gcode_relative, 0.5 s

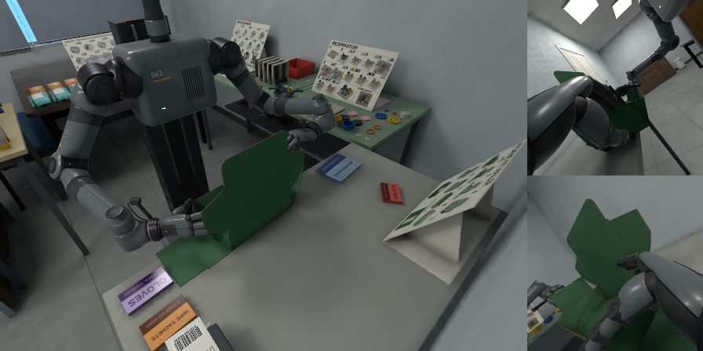R 455 -138 890, -12 98 -16, 94 16 30, 96, tips 26 -33 112, 31 120 117, 6 129 119, -20 127 113. L 424 199 896, 3 -67 -74, -4 74 -67, 43, tips 17 -17 123, 26 -76 125, 6 -77 125, -15 -77 121. Base. Camera 1012 -361 1458, -62 48 -62, 64 77 -4

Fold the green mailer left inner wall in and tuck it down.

T1 G91 G1 X-0.9 Y1.0 Z-10.2 A0.7 B-5.6 C-0.2 S96.0
T1 M100 (index) -0.1 -1.0 0.5
T1 M100 (ring) -0.1 1.4 0.0
T2 G91 G1 X0.0 Y0.0 Z0.0 A0.0 B0.0 C0.0 S43.0
